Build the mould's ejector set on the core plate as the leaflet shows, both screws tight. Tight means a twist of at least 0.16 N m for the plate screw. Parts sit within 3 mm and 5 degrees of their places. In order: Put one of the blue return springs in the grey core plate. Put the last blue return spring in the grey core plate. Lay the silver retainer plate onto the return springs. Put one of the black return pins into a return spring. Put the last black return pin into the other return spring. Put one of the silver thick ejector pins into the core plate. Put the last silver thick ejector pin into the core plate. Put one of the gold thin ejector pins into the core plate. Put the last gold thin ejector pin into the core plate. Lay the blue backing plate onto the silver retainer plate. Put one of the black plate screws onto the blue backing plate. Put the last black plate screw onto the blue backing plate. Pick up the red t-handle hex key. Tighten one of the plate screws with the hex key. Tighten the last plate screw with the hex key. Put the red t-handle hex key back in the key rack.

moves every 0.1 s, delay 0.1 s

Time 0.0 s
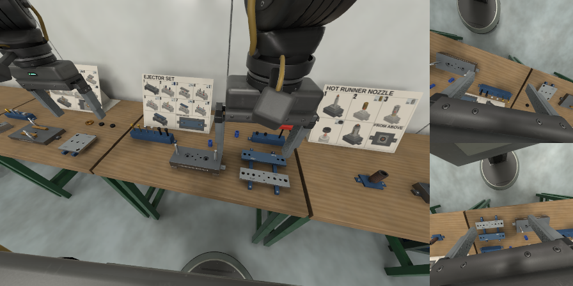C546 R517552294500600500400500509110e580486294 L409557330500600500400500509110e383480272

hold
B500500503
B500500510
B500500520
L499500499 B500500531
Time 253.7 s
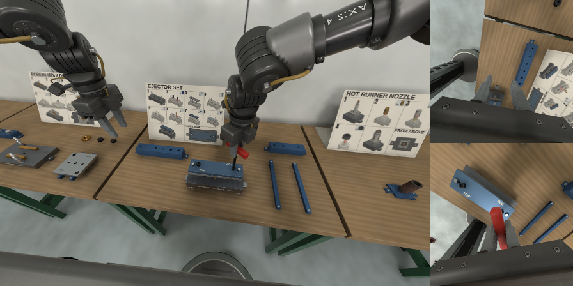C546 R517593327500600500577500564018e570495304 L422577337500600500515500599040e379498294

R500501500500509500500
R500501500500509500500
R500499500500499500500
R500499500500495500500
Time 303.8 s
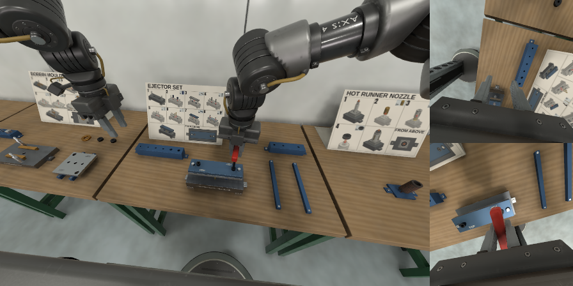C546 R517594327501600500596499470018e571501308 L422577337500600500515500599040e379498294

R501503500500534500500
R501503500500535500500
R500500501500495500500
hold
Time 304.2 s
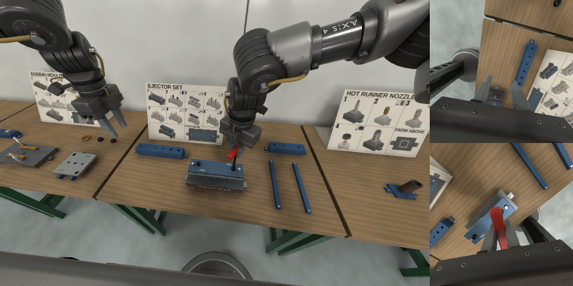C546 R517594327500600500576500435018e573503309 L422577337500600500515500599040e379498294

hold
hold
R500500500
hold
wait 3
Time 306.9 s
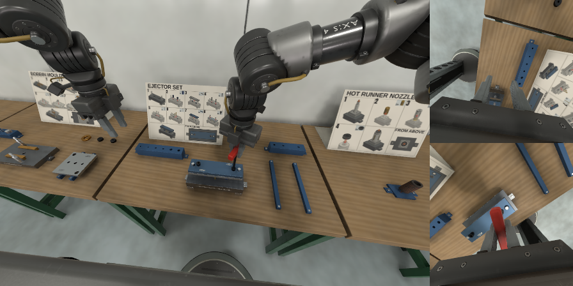C546 R517594327500600500583500445018e573503309 L422577337500600500515500599040e379498294

R500500500500501500500
R500500501500501500500
R499500501500501500500
R499500501500501500500
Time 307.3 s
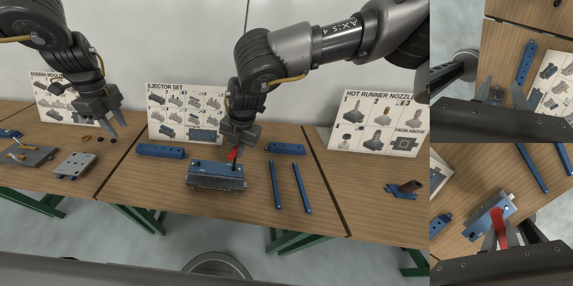C546 R517594327500600500583500444018e573503309 L422577337500600500515500599040e379498294

R499500500501501500500
hold
R501501499501501501500
hold
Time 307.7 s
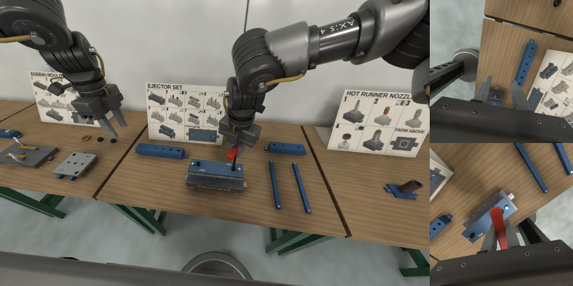C546 R517594327501600500582499443018e572503309 L422576337500600500515500599040e379498294

R500501500500502501500
R500500500
hold
R500500500500501500500
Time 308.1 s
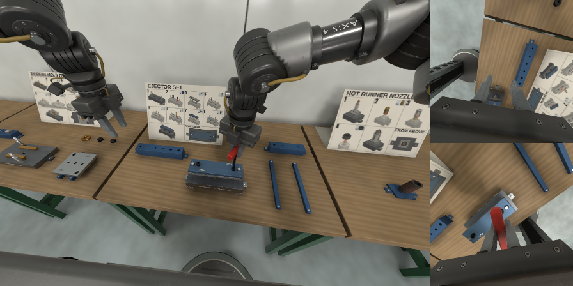C546 R517594327500600500581500441018e573504309 L422576337500600500515500599040e379498294

hold
R500500500500501500500
R500500500500501500500
hold
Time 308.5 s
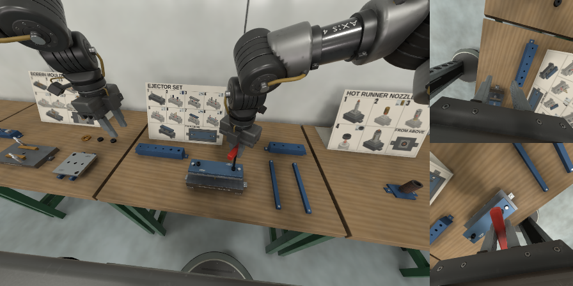C546 R517594327500600500580500440018e573504309 L422576337500600500515500599040e379498294

R500500500500501500500
hold
R500500500500501500500
R500500500500501500500e499497498
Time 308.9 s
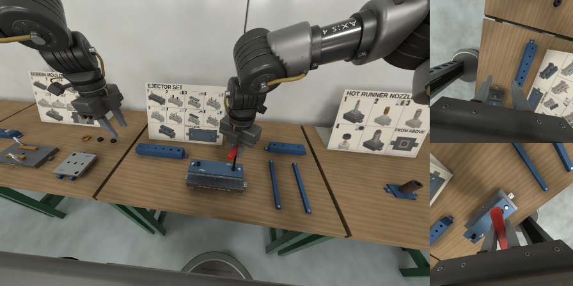C546 R517594327500600500579500439018e573504309 L422576337500600500515500599040e379498294

R500500500500502500500
hold
hold
R500500499501501500500
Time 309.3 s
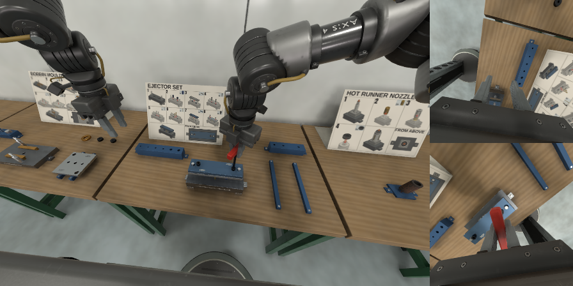C546 R517594327500600500578500438018e573503309 L422576337500600500515500599040e379498294

hold
R500500500500501500500
hold
R500500500500501500500
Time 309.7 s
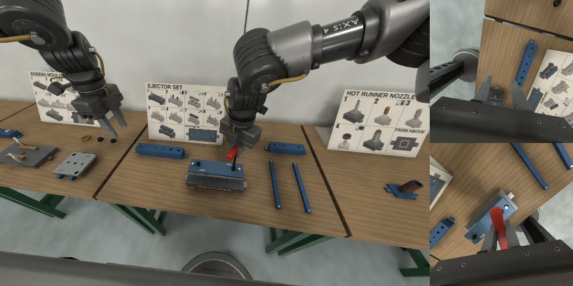C546 R517594327500600501578500437018e573503309 L422576337500600500515500599040e379498294

R500500500500501500500
hold
R500500500500501500500
R500500500
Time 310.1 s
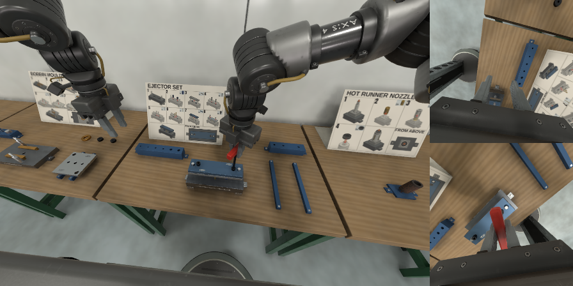C546 R517594327501600500577500436018e572503309 L422576337500600500515500599040e379498294

hold
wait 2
R500500501500501500500
hold
R500500500500502500500
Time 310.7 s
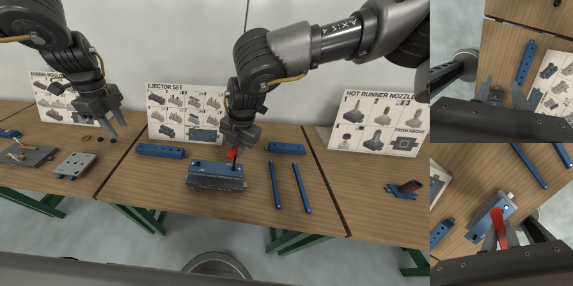C546 R517594327501600500577500436018e572503309 L422576337500600500515500599040e379498294

R500500500
R500500500501502500500
hold
R500500500500503500500
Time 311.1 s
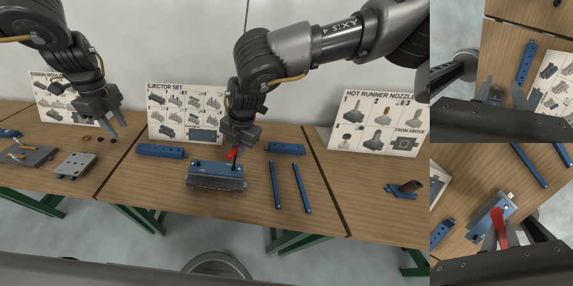C546 R517594327500600500576500435018e573503309 L422576337500600500515500599040e379498294

hold
R500500501500503500500
hold
hold
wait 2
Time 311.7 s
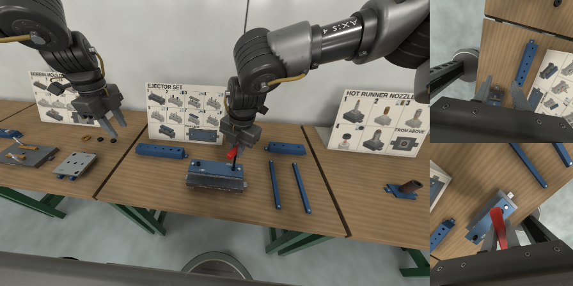C546 R517594327500600500576500435018e573503309 L422576337500600500515500599040e379498294

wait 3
R500500500501500500500
R500500500501497500500
R500500500500495500500
R500499500500494500500
R500498500
